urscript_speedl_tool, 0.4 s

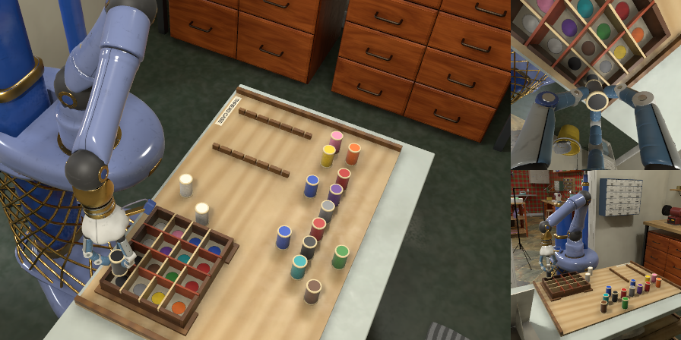R -223 1061 678, 11 99 -8, -17 -6 -98, 27, tips 0 -20 145, 20 11 145, -19 11 146. Base. Camera 1172, 4 75 66, 100 -6 0

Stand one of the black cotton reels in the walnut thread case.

speedl(in_tool([-0.011, -0.006, 0.086, -0.01, 0.02, 0.00]), a=5)
rq_move(233)
set_thumb([0.000, 0.000, 0.000])
set_index([-0.002, 0.002, 0.000])
set_middle([0.003, 0.000, -0.003])
set_base([0.000, 0.000, 0.000])
